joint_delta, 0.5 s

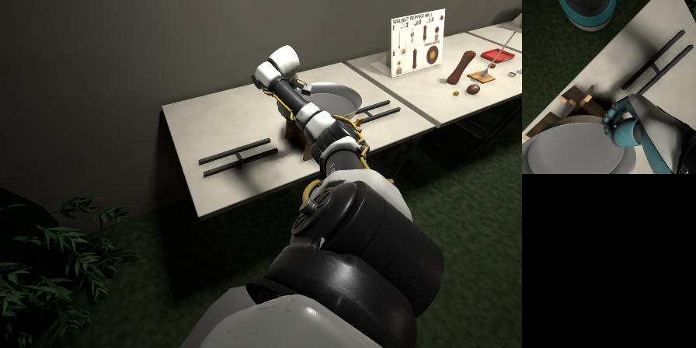R joints 23 58 67 34 -98 -89, 315 -737 199, -30 -77 -57, 26 51 -82, 0, tips 14 48 122, 24 58 123, 6 64 124, -11 43 56, -22 41 51. Torso joints 455. Base. Head -55 50. Camera 35 -72 702, 37 -52 -77, -82 -57 0

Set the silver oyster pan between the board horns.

R397556578574558616500t510533478i497485494m499485494r500500500l500500500 B500500500
